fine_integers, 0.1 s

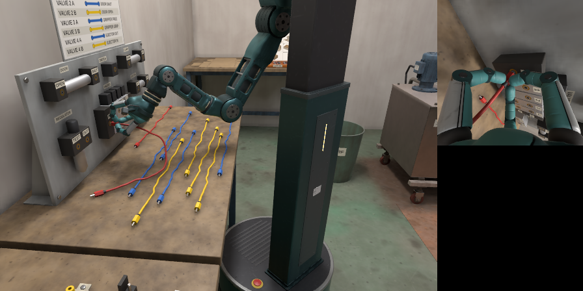R 292 539 939, 69 55 -48, 70 -31 64, 11, tips 0 -17 136, 6 4 135, -14 8 136. Base. Camera -690 864 1290, 71 -56 -42, -62 -78 -2
29228,53866,93854,19324,17975,15552,1091,0,-1738,13609,624,360,13541,-1445,834,13565,0,0,0

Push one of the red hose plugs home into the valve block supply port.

28970,53452,93613,19351,17633,15815,1648,0,-1961,13612,829,485,13548,-1655,961,13512,8,0,4
